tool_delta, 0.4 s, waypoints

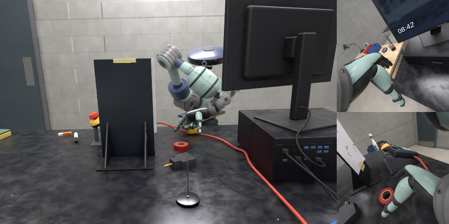R 73 334 1010, -40 63 -66, -83 5 55, 72, tips 15 -12 123, 15 106 124, 6 44 74, -10 40 66. L 523 56 1258, 0 100 0, -72 0 69, 96, tips 15 12 123, 21 -106 124, 4 -106 125, -13 -107 122. Camera 400, -1 24 97, 100 2 0

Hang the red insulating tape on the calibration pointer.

R496505501499498494499t500500500i500500500m500500500r500500500 L500500500500500500500
